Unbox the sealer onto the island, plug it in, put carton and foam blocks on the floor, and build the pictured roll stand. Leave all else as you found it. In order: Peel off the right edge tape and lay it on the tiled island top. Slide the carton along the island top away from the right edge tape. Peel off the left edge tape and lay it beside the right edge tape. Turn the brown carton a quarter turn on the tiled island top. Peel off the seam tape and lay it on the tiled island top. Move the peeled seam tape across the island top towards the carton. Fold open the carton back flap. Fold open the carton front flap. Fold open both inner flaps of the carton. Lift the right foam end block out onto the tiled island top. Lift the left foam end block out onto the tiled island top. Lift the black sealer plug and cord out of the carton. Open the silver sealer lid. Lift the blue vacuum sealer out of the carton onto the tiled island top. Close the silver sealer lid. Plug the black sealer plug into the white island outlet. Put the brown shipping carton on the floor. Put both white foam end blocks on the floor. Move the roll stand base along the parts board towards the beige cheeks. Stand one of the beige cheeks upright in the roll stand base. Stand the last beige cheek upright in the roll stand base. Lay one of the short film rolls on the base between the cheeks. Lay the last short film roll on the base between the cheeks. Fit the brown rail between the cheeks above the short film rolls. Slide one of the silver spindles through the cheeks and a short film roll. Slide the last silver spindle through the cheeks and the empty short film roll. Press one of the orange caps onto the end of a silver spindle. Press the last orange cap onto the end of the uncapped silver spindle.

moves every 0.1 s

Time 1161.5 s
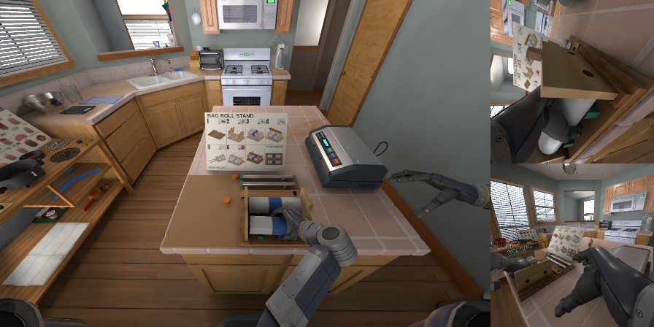C541 R624603330423564498464459584096t515488623i520603625m504606625r487606622l471604602e620589258 L532643325448585508491505400037t515479624i521429625m504427625r487422622l473421609e499616243 E500541

L499503499500500495500
hold
L499500499500500499500
hold
hold
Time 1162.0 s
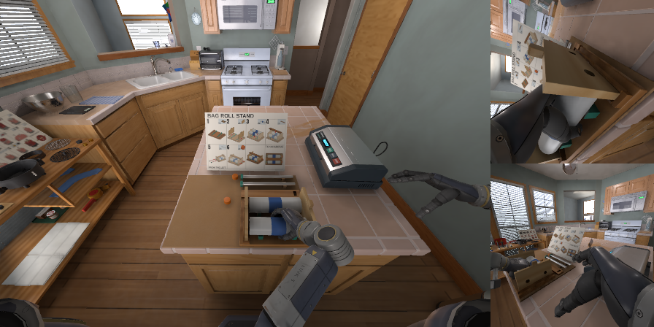C541 R624603330423564498464459584096t515488623i520603625m504606625r487606622l471604602e620589258 L532644325452587509492505400037t515479624i521429625m504427625r487422622l473421609e498617242 E500541

hold
L499499499
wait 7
Lt499489498i500503500m500503499r501504499l500501500
Lt500497500i500501500m500501500r500501500
Lt500501500i500499500m500499500r500499500l500499500
Lt500502500i500497500m500497500r500497500l500497500
Lt500502500i500496500m500496500r500496500
Lt500504500i500494500m500495500r500496500l500495500
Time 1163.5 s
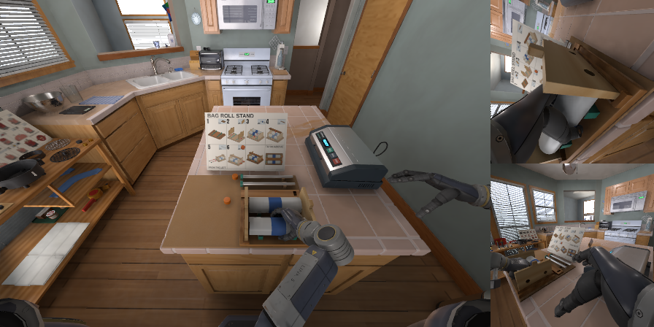C541 R624602330423564498464459584096t515488623i520603625m504606625r487606622l471604602e620589258 L532644325452587509491505400043t515483624i521426625m504424625r488419622l473419609e498617242 E500541

Lt500514500i500484500m500488500r500489500l500489499
Lt500517500i500484500m500487500r500489500l500489499
Lt500510500m500490500r500494500
Lm500493499
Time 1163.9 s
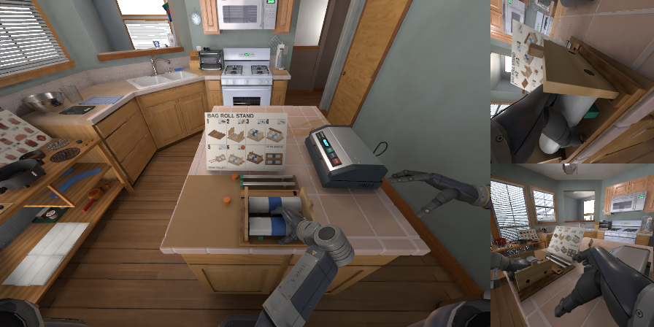C541 R624602330423564498464459584096t515488623i520603625m504606625r487606622l471604602e620589258 L532644325452587509491505400072t515498624i521409625m504413626r488408622l472407608e498617242 E500541

Lm500494499
Lm500494499
Lm500494500
hold
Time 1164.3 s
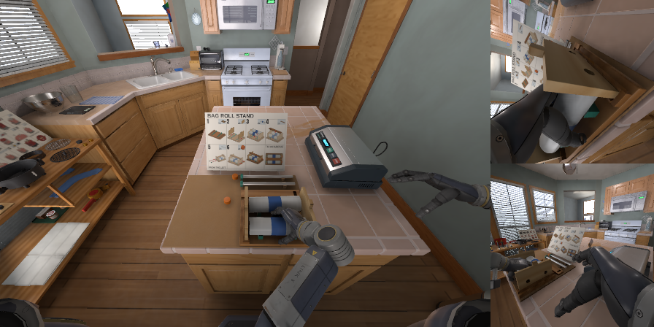C541 R624602330423564498464459584096t515488623i520603625m504606625r487606622l471604602e620589258 L532644325452587509492505400074t515498624i521409625m504410625r488408622l473408608e498617242 E500541

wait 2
Lm501496500
hold
L499498500
L499492500
L499484500
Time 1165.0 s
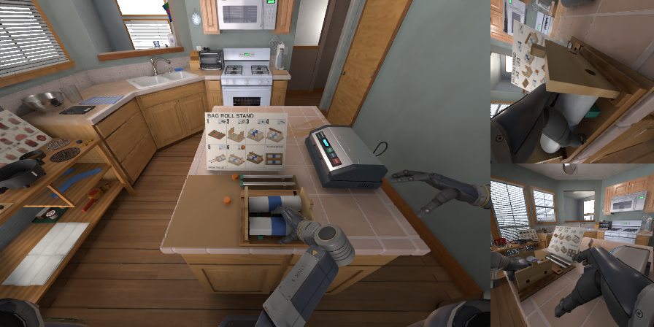C541 R624602330423564498464459584096t515488623i520603625m504606625r487606622l471604602e620589258 L532643325452587509491505401075t515498624i521409625m504408626r488408622l473408608e498617242 E500541

L499475500
L499467500t500494501i500507501m500503500r500505500l500505501
L499462501t500487500i500514500m500511500r500512500l500512501
L499458503i500513500m499512500r500512500l500511500
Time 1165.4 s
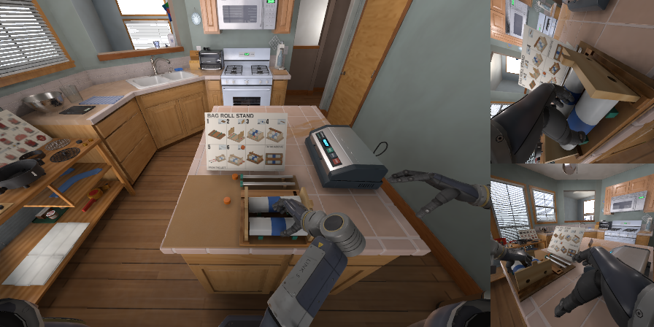C541 R624602330423564498464459584096t515488623i520603625m504606625r487606622l471604602e620589258 L533629325452587509491505401063t515492625i521416625m505411625r488414622l473415610e502613243 E500541

L499452506t500490500i500512500m499512500r500512500l499507499e519477507
L499450508t500490500i500512500m500512500r500512500l499509499e520473509
L498457508t500491500i500505500m500512500r500507500l500504500e516476511
L498468506t500492500i500505500m500505500r500506500l500505500
